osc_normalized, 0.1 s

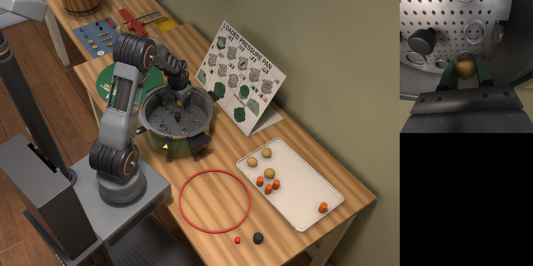R 483 148 125, 12 -1 -99, 5 100 0, 38. Base. Camera -262 -660 1254, 46 44 -77, 69 -73 0

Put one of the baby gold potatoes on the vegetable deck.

[0.002, 0.002, -0.029, 0.005, -0.005, -0.007, 0.30, 0.000, 0.000, 0.000]
